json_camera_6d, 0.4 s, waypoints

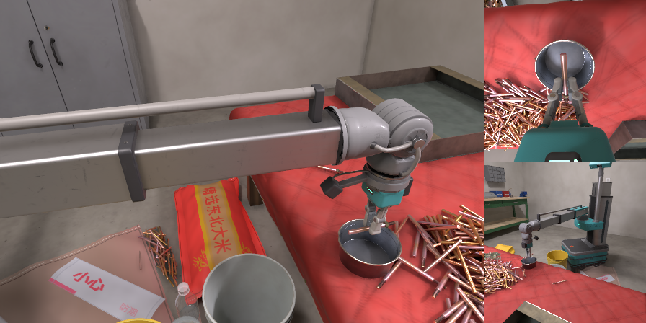R 232 112 578, 3 83 56, -22 -54 81, 7. Camera 516, -3 -83 -56
{"arm": {"position": [0.232, 0.112, 0.578], "rotation": [-0.975, 0.150, -0.167, -0.222, -0.545, 0.809], "gripper": 0.007}}

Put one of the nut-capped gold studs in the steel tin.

{"arm": {"position": [0.233, 0.127, 0.587], "rotation": [-0.975, 0.150, -0.166, -0.222, -0.545, 0.809], "gripper": 0.000}}
